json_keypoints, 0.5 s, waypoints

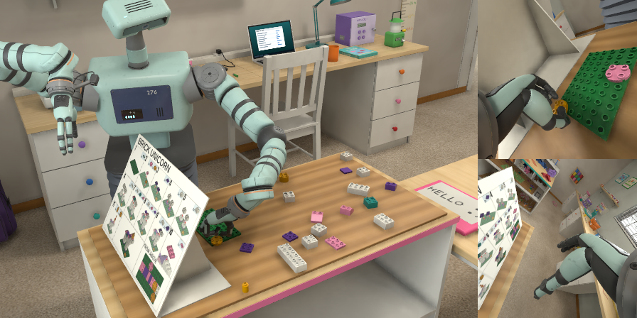R 516 -153 332, 3 0 -100, 100 0 3, 81, tips 13 -10 103, 18 89 104, 3 89 105. L 557 179 28, -15 -8 -98, 4 100 -9, 10, tips 14 -23 89, 15 -54 90, 5 -36 61. Base. Camera 1622 111 797, -89 12 -45, 15 99 -4
{"right": {"points": [512.8, -152.6, 452.0, 465.8, -152.5, 330.6, 566.3, -152.8, 333.4], "thumb": [12.6, -10.3, 103.3], "index": [17.8, 89.0, 104.3], "middle": [3.4, 89.5, 105.3]}, "left": {"points": [575.4, 188.8, 146.4, 557.8, 193.7, 26.9, 556.6, 164.1, 29.6], "thumb": [14.5, -22.8, 89.5], "index": [14.8, -54.1, 90.2], "middle": [5.4, -36.3, 60.7]}, "base": [0.0, 0.0, 0.000]}

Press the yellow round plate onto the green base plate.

{"right": {"points": [512.8, -152.7, 451.9, 465.8, -152.5, 330.6, 566.3, -152.9, 333.4], "thumb": [12.6, -10.2, 103.3]}, "left": {"points": [575.2, 189.1, 151.8, 557.4, 192.0, 32.4, 556.4, 166.1, 34.8], "thumb": [14.5, -25.9, 90.0], "index": [15.0, -51.7, 90.8], "middle": [5.4, -36.3, 62.8]}}
